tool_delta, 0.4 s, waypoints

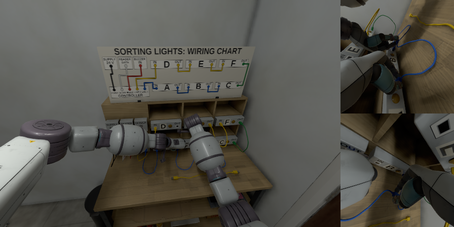R 217 617 615, 27 88 -40, 38 28 88, 4, tips 20 39 153, 25 71 155, 9 56 79. L 50 641 662, -2 82 57, -97 13 -21, 1, tips 23 -41 153, 27 -71 154, 9 -55 79. Base. Head 0 29. Camera 695, 0 48 88, 100 0 0

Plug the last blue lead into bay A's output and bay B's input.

R501502500500500500497t502507498i501494498m500500500 L492500509500500500499t502471489i503528487m500500500 B500500500
